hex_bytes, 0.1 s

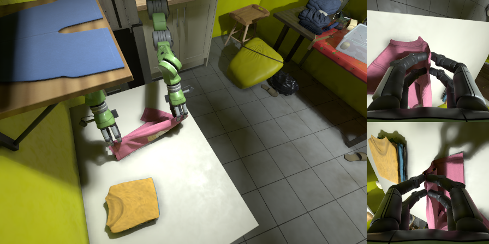R -279 669 337, 20 89 -41, -38 46 80, 1, tips 18 -11 145, 18 6 143, -18 7 143, -18 -8 144. L -2 684 473, 17 92 -35, 40 -39 -83, 0, tips 18 9 144, 18 -8 143, -18 -8 143, -18 8 143. Base. Camera 792, 2 84 55, 100 -2 0

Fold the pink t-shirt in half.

8008037FB800800800FFF8008008008008008008008008008008008007F67F47F8800800800FFF800800800800800800800800800800800800800800800
